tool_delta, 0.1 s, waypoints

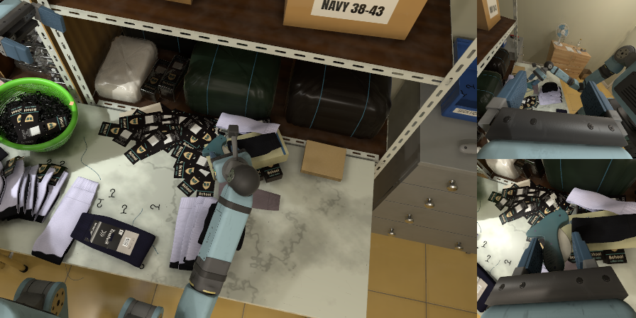R 5 1000 516, -27 65 71, 94 1 35, 51. L -363 633 583, 91 7 -40, -39 -12 -91, 94. Camera 1170, 4 89 45, 100 -4 0

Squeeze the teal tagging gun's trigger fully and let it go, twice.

R498530496493500504498 L501500500
